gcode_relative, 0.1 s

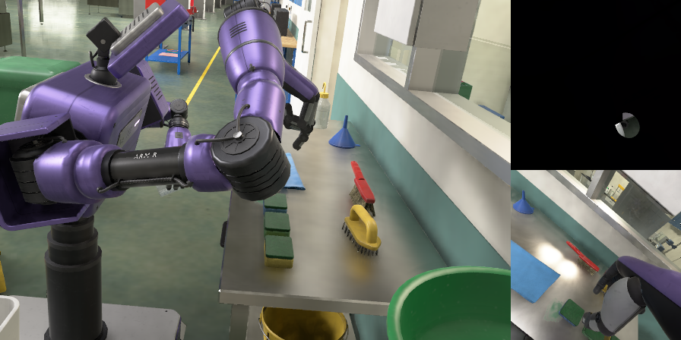R 625 -91 1073, -8 0 -100, 99 8 -8, 36, tips 26 38 218, 26 126 219, 11 76 130, -18 71 116, -37 68 104. L 216 616 617, -2 -17 -99, -23 96 -16, 81, tips 26 -27 217, 37 -136 219, 7 -133 219, -22 -130 213, -48 -132 191. Camera 522 -1350 1462, 3 93 -36, 100 0 9

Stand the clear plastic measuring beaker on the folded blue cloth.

T2 G91 G1 X4.0 Y3.9 Z22.8 A0.0 B-2.0 C-0.9 S66.4
